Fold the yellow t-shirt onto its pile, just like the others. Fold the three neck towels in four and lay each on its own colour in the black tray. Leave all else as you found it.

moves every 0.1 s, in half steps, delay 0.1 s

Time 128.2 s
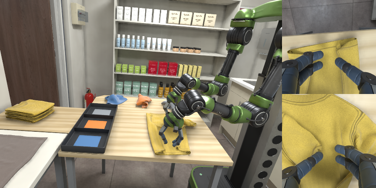C520 R559616490499600500599501515022t500480645i512520647m488519646e648582538 L544617419500600500401500516022t500520645i512481646m488481646e644581434

R587488514 L531500519
R591488517 L531500519
R592488518 L533500520
R591490517 L533502520
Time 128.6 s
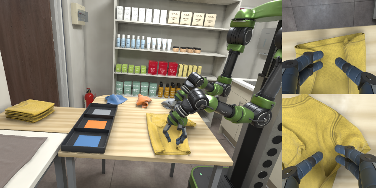C520 R571614492499600500599501514022t500480645i512520647m488519646e657584543 L549617422500600500401500516022t500520645i512481646m488481646e649582436

R591490517 L532502517
R591490517 L532502517
R586490516 L532500514
R564494512
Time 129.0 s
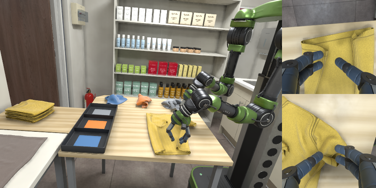C520 R585612495499600500599501515022t500480645i512520647m488519646e666585549 L554618424500600500401500516022t500520645i512481646m488481646e654583437

R538496506 L515500507
hold
hold
hold
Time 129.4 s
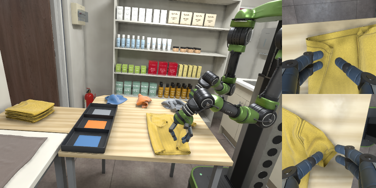C520 R593611496499600500599501514022t500480645i512520647m488519646e671585554 L557618426500600500401500516022t500520645i512481646m488481646e656584437

hold
R505510496500502500500t500497500i500502500m500503500 L500502503500498500500
R507522490 L499508504500496500500
R505534486500504500500i500502500 L498512506498494499500
